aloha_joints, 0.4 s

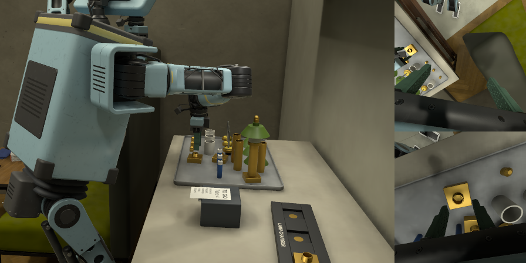R joints 105 18 -106 96 -95 74 -55, 453 -48 890, 0 0 -100, 73 69 0, 47. L joints 3 139 37 119 138 -79 47, 353 249 1213, 0 0 -100, 0 100 0, 110. Torso joints 472. Base. Camera -516 -1195 1382, 62 73 -28, 77 -64 4
[0.055, 2.425, 0.641, 2.074, 2.403, -1.372, 0.813, 1.00, 1.831, 0.320, -1.847, 1.669, -1.655, 1.288, -0.959, 0.42, 0.472, 0.000, 0.000, 0.000]

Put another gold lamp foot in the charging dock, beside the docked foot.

[0.055, 2.426, 0.641, 2.074, 2.403, -1.373, 0.813, 1.00, 1.814, 0.317, -1.857, 1.665, -1.673, 1.275, -0.954, 0.36, 0.472, 0.000, 0.000, 0.000]
